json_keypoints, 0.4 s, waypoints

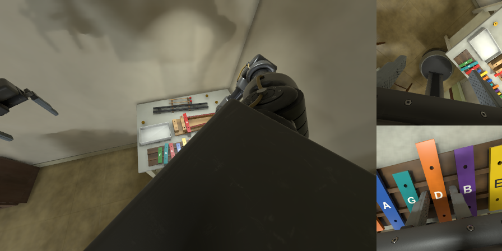R 217 -445 27, 0 0 -100, -57 -82 0, 36. L 590 102 503, 0 0 -100, 0 -100 0, 110. Base. Head -49 57. Camera 96 -53 818, 36 -41 -84, -75 -66 0
{"right": {"points": [217.0, -445.5, 147.3, 233.4, -422.0, 27.4, 201.4, -468.5, 27.2]}, "left": {"points": [589.8, 101.7, 623.2, 589.8, 36.7, 503.2, 589.8, 166.7, 503.3]}, "base": [0.0, 0.0, 0.000], "head": [-0.851, 1.001]}

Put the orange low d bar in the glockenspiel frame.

{"right": {"points": [216.8, -446.0, 147.2, 223.1, -437.5, 27.3, 211.5, -454.3, 27.2]}, "left": {"points": [589.7, 102.0, 623.3, 589.6, 37.0, 503.3, 589.7, 167.0, 503.3]}, "head": [-0.849, 1.001]}
